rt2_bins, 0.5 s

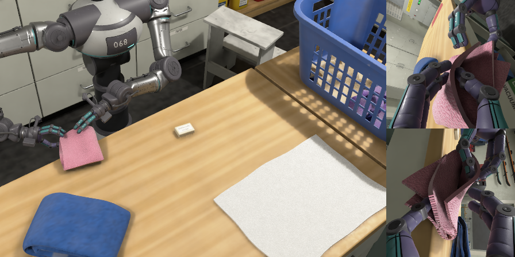R 260 -307 27, 64 76 -14, 9 11 99, 35, tips 0 -24 96, 8 23 97, -8 23 97. L 280 -258 57, 21 -96 -20, -47 8 -88, 1, tips 0 9 98, 8 -4 98, -8 -3 99. Camera 1234 -649 1076, -53 46 -71, 61 79 5

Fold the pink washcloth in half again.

0 128 128 128 128 128 128 201 128 134 128 128 122 128 128 122 128 128 128 128 128 128 128 254 128 128 128 128 128 128 128 128 128
